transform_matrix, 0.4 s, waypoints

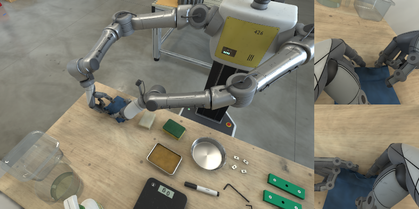R 585 -488 41, -39 64 -66, 81 -10 -57, 21, tips 14 25 134, 16 77 136, 6 47 80, -11 43 71. L 572 -446 37, -19 -78 -60, -98 10 18, 61, tips 10 2 134, 16 -103 136, 7 -47 80, -11 -44 71. Camera 948 -49 759, -54 -26 -80, -44 90 1
right matrix: 0.430 0.815 -0.388 0.585 0.762 -0.098 0.640 -0.488 0.483 -0.571 -0.663 0.041; gripper: 0.021; thumb: 0.014 0.025 0.134; index: 0.016 0.077 0.136; middle: 0.006 0.047 0.080; ring: -0.011 0.043 0.071
left matrix: 0.077 -0.979 -0.188 0.572 -0.618 0.102 -0.779 -0.446 0.782 0.176 -0.597 0.037; gripper: 0.061; thumb: 0.010 0.002 0.134; index: 0.016 -0.103 0.136; middle: 0.007 -0.047 0.080; ring: -0.011 -0.044 0.071

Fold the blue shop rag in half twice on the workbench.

right matrix: 0.434 0.813 -0.389 0.589 0.764 -0.103 0.637 -0.489 0.478 -0.574 -0.666 0.038; gripper: 0.010; thumb: 0.016 0.032 0.134; index: 0.016 0.067 0.136; middle: 0.006 0.048 0.080
left matrix: 0.079 -0.978 -0.195 0.572 -0.620 0.105 -0.778 -0.446 0.781 0.182 -0.597 0.036; gripper: 0.060; thumb: 0.010 0.001 0.134; ring: -0.011 -0.043 0.071
